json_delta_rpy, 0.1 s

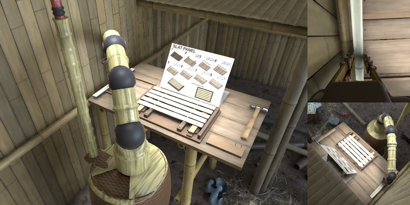R 542 536 815, -1 -1 -100, -1 -100 1, 31. Base. Camera -522 -485 1713, 66 44 -61, 54 -84 -2

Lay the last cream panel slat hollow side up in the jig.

{"arm": {"position": {"x": 0.0, "y": 0.3, "z": 4.7}, "grip": 0.00}}
